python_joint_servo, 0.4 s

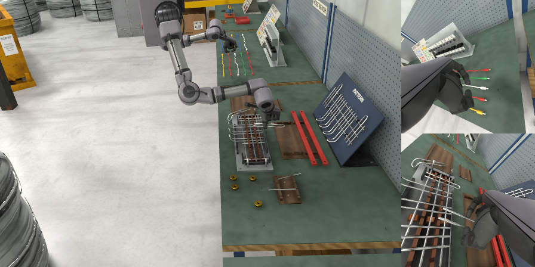R joints 5 36 91 67 -75 -59, 452 -398 100, 0 0 -100, 55 83 0, 12, tips 15 27 109, 22 61 110, 5 45 63, -12 43 56, -28 40 51. L joints -11 34 119 8 -77 46, 420 440 192, 0 0 -100, -86 -50 0, 2, tips 15 -34 108, 22 -59 109, 5 -43 74, -11 -40 66, -27 -38 60. Torso joints 637. Base. Camera 51 -1788 955, 5 85 -52, 99 -10 -7
right.servo_j([0.081, 0.623, 1.581, 1.166, -1.303, -1.031])
right.gripper.move(0.012)
right.move_thumb(0.015, 0.027, 0.109)
right.move_index(0.022, 0.061, 0.110)
right.move_middle(0.005, 0.045, 0.063)
right.move_ring(-0.012, 0.043, 0.056)
right.move_little(-0.028, 0.040, 0.051)
left.servo_j([-0.197, 0.592, 2.085, 0.136, -1.350, 0.810])
left.gripper.move(0.002)
left.move_thumb(0.015, -0.034, 0.108)
left.move_index(0.022, -0.059, 0.109)
left.move_middle(0.005, -0.043, 0.074)
left.move_ring(-0.011, -0.040, 0.066)
left.move_little(-0.027, -0.038, 0.060)
torso.move(0.637)
base.move(0.000, 0.000, 0.000)

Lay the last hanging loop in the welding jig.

right.servo_j([0.037, 0.845, 1.409, 1.486, -1.353, -1.395])
right.gripper.move(0.000)
right.move_thumb(0.017, 0.038, 0.104)
right.move_index(0.021, 0.051, 0.105)
right.move_little(-0.027, 0.040, 0.052)
left.servo_j([-0.197, 0.590, 2.085, 0.133, -1.350, 0.809])
left.move_ring(-0.011, -0.041, 0.065)
